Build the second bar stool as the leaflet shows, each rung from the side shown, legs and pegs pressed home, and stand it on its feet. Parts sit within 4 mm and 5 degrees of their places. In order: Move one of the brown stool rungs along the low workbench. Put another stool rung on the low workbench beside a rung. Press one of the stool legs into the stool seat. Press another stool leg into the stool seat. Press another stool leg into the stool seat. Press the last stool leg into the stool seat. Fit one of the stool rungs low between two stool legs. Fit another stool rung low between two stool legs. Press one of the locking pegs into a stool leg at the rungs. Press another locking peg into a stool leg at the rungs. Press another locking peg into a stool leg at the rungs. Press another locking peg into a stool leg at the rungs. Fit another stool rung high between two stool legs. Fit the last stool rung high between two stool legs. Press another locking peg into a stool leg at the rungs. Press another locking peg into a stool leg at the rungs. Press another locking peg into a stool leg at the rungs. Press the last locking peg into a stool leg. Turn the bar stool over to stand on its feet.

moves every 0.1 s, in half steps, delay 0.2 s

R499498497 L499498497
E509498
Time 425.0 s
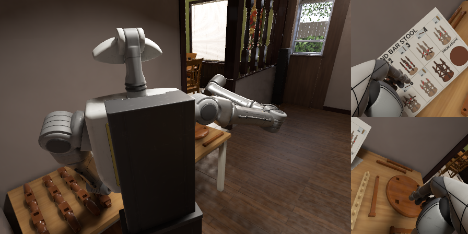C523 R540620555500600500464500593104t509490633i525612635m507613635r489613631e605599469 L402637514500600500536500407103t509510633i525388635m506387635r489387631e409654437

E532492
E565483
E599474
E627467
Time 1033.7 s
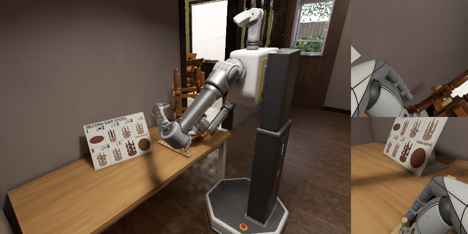C523 R505694565479582447406498534003t516536634i517563636m507547580r489544571e606630635 L476621597565501576576500435013t515470634i516428636m507453580r489456571e495611462

Rt501516494i503482492m500500497r500500497
Rt502525489i505473487
Rt503527489i505473487m500500496r500500497
Rt503527489m500500497r500500497
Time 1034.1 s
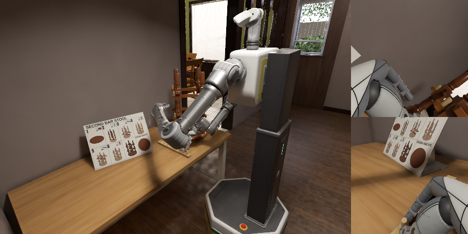C523 R505694565479582447406498534000t516537633i518561635m507547577r489544569e606630635 L476621597565501576576500435013t515470634i516428636m507453580r489456571e495611462

R503496500t502526489m500500497r500500497
R504494499t502526489m500500497r500500497
R504490499t502526489m500500497r500501497e494492508
R503488500t502525489m500500497r500501497
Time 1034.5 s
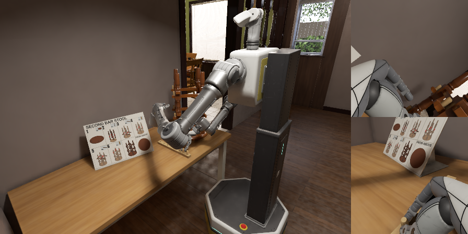C523 R505693565479582447406498534000t517538633i518561635m507547574r489544565e606630635 L476621597565501576576500435013t515470634i516428636m507453580r489456571e495611462

R503488500t503525489m500500497r500501497
Rt503525489m500500497
Rt503525490m500500497r500501498
R501498499t503525490m500501498
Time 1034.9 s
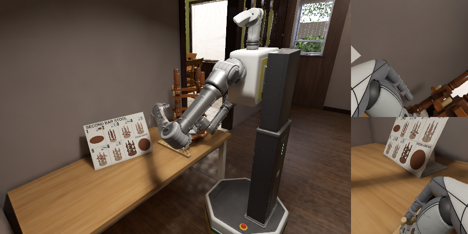C523 R505692565479582447406498534000t517538633i518561635m507547570r489545562e606629636 L476621597565501576576500435013t515470634i516428636m507453580r489456571e495611462

Rt503525490m500501498r500501499
R501496499t503526490
R503492500t503526490
R503486500t503526490
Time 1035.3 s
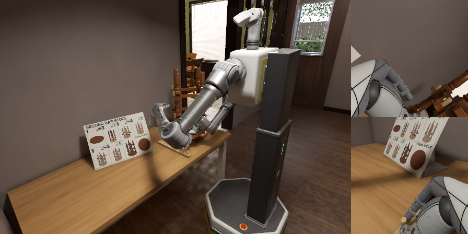C523 R505692565479582447406498534001t516538633i518561635m507548568r489546561e605629636 L476621597565501576576500435013t515470634i516428636m507453580r489456571e495611462

R503482500t503526489
R501478501t503526489
R500476500t503526489
R500480500t503526489
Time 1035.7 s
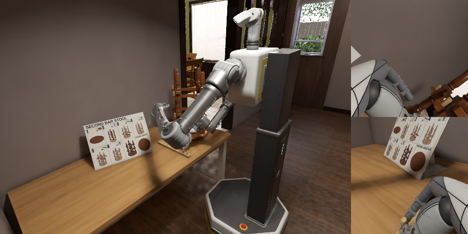C523 R505688565479582447406498534001t516538633i518561635m507549568r489546560e605627638 L476621597565501576576500435013t515470634i516428636m507453580r489456571e495611462

Rt503526489
Rt503526489
Rt503526489
R503498500t503526489
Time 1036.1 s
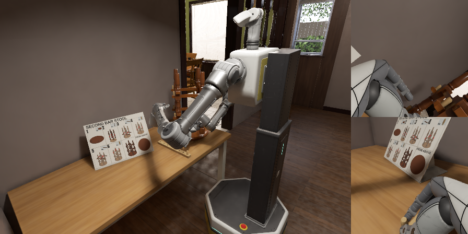C523 R505686565479582447406498534001t517538633i518561635m507549568r489546560e604626639 L476621597565501576576500435013t515470634i516428636m507453580r489456571e495611462

R503488500t504526489
R504472502t504526489e490486519
R522466510t504526489e504482531
R551470519499500499500t504526489e532484539
R578472525t504526489e557486546
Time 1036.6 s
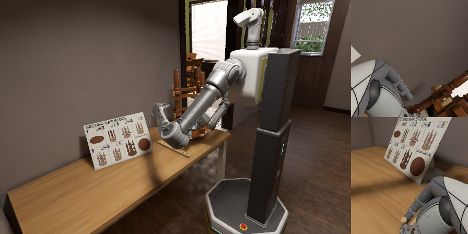C523 R507682565479582447406498534001t517538633i518561635m507549568r489546560e604624643 L476621597565501576576500435013t515470634i516428636m507453580r489456571e494611462

R593474530499500499500e571486550
R599478533e578484549
R596480536497500497500
R591482542
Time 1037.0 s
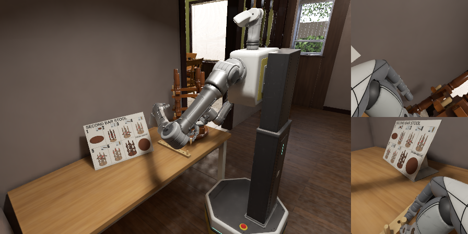C523 R524677571479582447406499534001t517538633i518561635m507549567r489546560e618622652 L476621597565501576576500435013t515470634i516428636m507453580r489456571e495611462

R586484552e585466545
R584486559500498500500e588458545
R584488559e590454541
R584486562e594450537
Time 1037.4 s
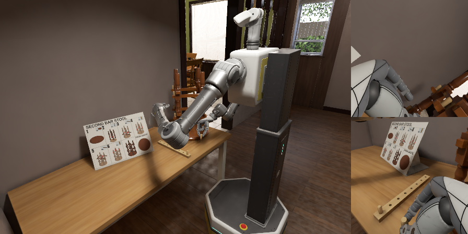C523 R542673582480582446406500534001t517538633i518561635m507549567r489546560e637615661 L476621597565501576576500435013t515470634i516428636m507453580r489456571e495611462

R584482565e594440534 L503498500
R579478569499496499500
R574474571500494500500
R568472574500494500500
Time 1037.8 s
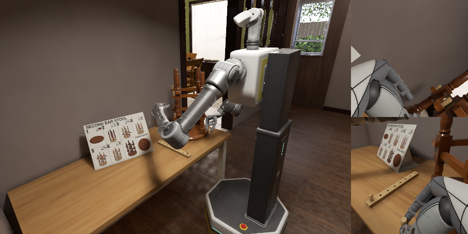C523 R561669597481582446405500533001t517538633i518561635m507549567r489546560e656603668 L476621597565501576576500435013t515470634i516428636m507453580r489456571e495611462

R566468575
R565464576497494500500
R563460575497494500500
R556458576500494500500
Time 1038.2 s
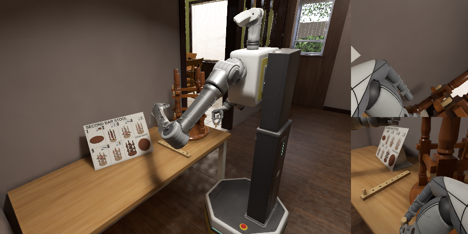C523 R573663610483582445405500530001t517538633i518561635m507549567r489546560e673587671 L476621597565501576576500435013t515470634i516428636m507453580r489456571e495611462

R546456579500494500500
R535454581500492500500
R526448584500492500500
R519444585499492501500
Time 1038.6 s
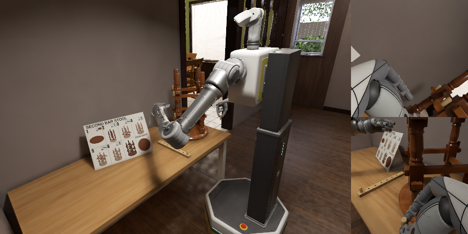C523 R583653629486582445403500525000t517538633i518561635m507548567r489546560e684569672 L476621598565501576576500435013t515470634i516428636m507453580r489456571e495611462

R516440587499492501500e514430501
R513436587500492500500e505434503
R510432587500492500500
R506432585500492500500
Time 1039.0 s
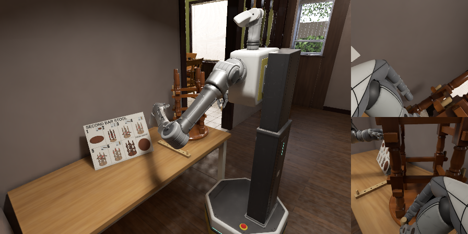C523 R586642645488582444402500520000t517538633i518561635m507548567r489546560e688553672 L476621598565501576576500435013t515470634i516428636m507453580r489456571e494611462

R499432584499492499500
R487430579500490500500
R476426572500490500500
R468422563500492500500
